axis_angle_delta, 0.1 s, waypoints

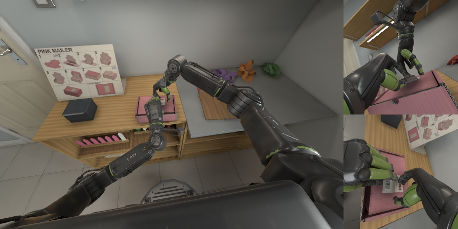R 564 -28 89, -8 -13 -99, 55 82 -15, 46, tips 15 16 124, 24 77 125, 6 77 125, -10 40 66, -21 39 60. L 521 0 110, 89 -7 -45, -46 -10 -88, 12, tips 15 -27 124, 15 -63 126, 6 -43 73, -10 -40 66, -22 -40 59. Base. Head -8 52. Camera 95 -11 541, 61 -9 -79, -14 -99 0

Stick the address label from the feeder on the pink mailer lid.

right position: -0.2 -0.1 -0.7; rotation: -0.71 0.55 -0.44 1.2; gripper: 5.0; thumb: -0.1 -0.1 0.0; index: 0.0 0.7 0.1; middle: 0.0 0.4 0.1; ring: 0.0 0.0 -0.1; little: 0.0 0.0 0.0
left position: 0.1 0.0 -0.1; rotation: -0.68 -0.73 0.03 0.5; gripper: 1.1; thumb: 0.1 -0.1 0.1; index: 0.0 0.0 0.0; middle: 0.0 0.0 0.0; ring: 0.0 0.0 0.0; little: 0.1 0.1 0.1
base: 0.0 0.0 0.0
head: 0.1 -0.2
